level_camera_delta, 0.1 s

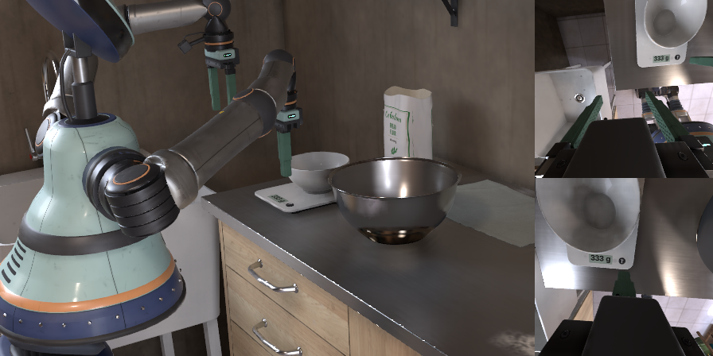R 3 563 1831, 0 100 0, 46 0 -89, 0. L -129 453 1986, 0 100 0, 46 0 -89, 80. Camera 664, -2 30 95, 100 7 0

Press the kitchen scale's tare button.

R501510503501500500501 L500500500
